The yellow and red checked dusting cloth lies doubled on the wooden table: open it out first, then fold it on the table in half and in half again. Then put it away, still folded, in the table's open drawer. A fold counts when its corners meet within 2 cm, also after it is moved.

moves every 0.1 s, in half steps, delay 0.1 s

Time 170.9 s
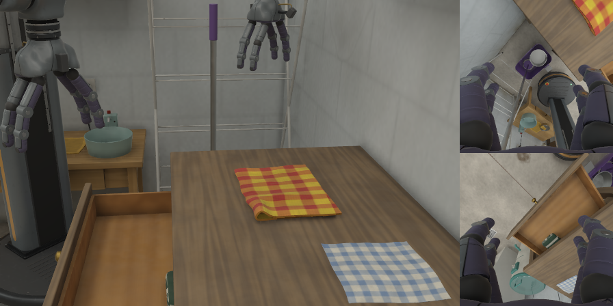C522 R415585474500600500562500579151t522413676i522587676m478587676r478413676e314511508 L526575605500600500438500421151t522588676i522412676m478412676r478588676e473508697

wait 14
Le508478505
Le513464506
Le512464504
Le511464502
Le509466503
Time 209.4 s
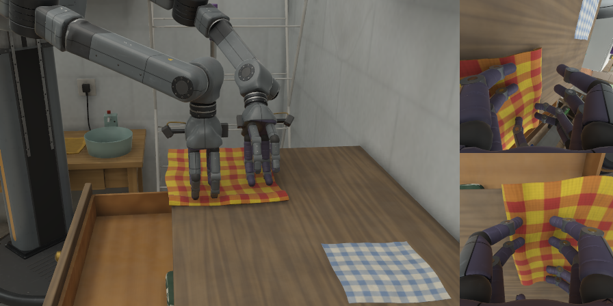C522 R485632508500600500488500599048t522467676i522534676m478534676r478466676e388535536 L521626514508572431508431428074t522546676i522453676m478453676r478547676e469541647

Rt500499500 Lm500497500
hold
Rt500504500i500495500m500495500r500503500
R500506500i500494499r500504500
R499506503t500504500m500494499r500504500
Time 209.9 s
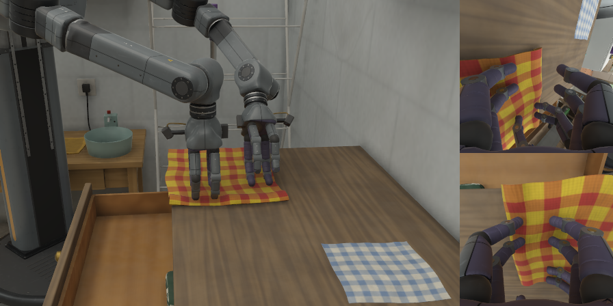C522 R485632508501600499488501599045t522468676i522532676m478532676r478467676e388535536 L521626514508572431508431428073t522546676i522454676m478454676r478547676e469541647

R499506506t500505500i500494500m500494500r500504500
R499506506m500495500r500504500 Li500497500
R499506506t500505500i500496500m500495500r500504500
R499506506t500505500i500495500m500495500r500504500
R499506506t500505500i500495500m500495500r500504500
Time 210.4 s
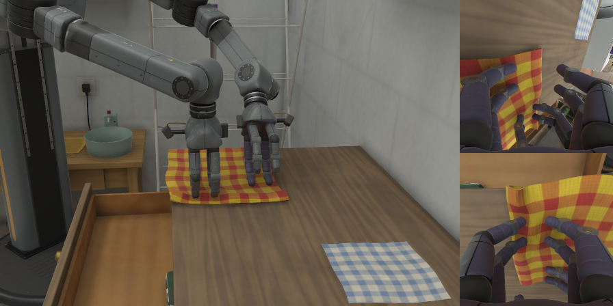C522 R485632509501600499488501599033t522473676i522525676m478525676r478472676e387535536 L521626514508572431508431428073t522546676i522454676m478454676r478547676e469541647

R499506506t500505500i500495500m500495500r500504500
R499506506t500505500i500495500m500495500r500504500
R499506506t500505500i500495500m500495500r500504500
R497506507t500505500i500495500m500495500r500504500
R497506507t500505500i500495500m500494500r500504501
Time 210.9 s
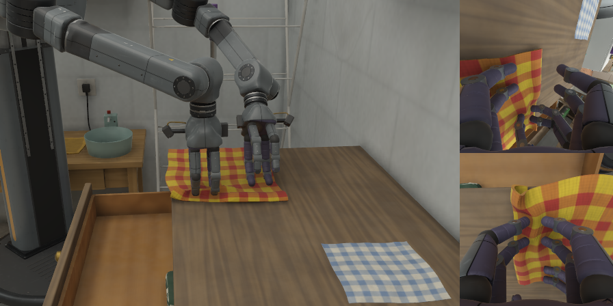C522 R485632510501600499488501599020t522480676i522519676m478519676r478476675e387535535 L521626514508572431508431428073t522546676i522454676m478454676r478547676e469541647

R499506506t500505500i500494500m500494500r500504501
R499506506t500505500i500494500m500494500r500505500
R499508506t500506500i500494500m500494500r500506500
R498508504t500503499i500494499m500493499r500506499
Rt500500499i500493499m500493499r500506500
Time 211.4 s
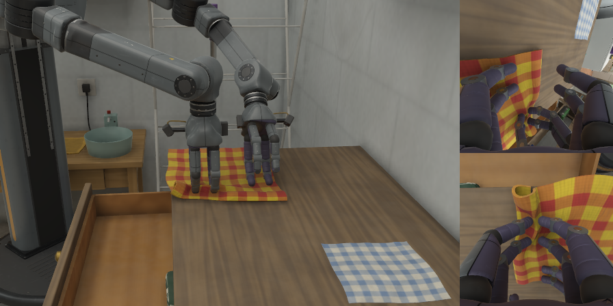C522 R485632512501600500488501599007t522486676i522513677m478511677r478482676e386535534 L521626514508572431508431428073t522546676i522454676m478454676r478547676e469541647

Rt500499500i500492499m500493499r500506500
Rm500493499r500506500 Li500496500
Ri500493499r500502499
Rt500507498i500488495m500486494r500513495
Rt500521490i500470482m500468481r500532484
Rt500532482i500456468m500455467r500547471
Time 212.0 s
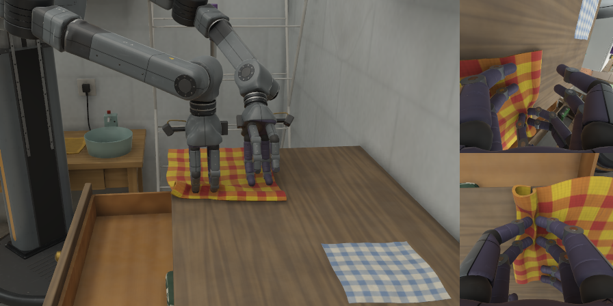C522 R485632512501600500488500599003t522485676i522507677m478507678r478483677e386535534 L521626514508572431508431428073t522546676i522454676m478454676r478547676e469541647

Rt500534480i500453464m500452463r500550467
R498500501
R499486506
R501476509r500548468
R502468511
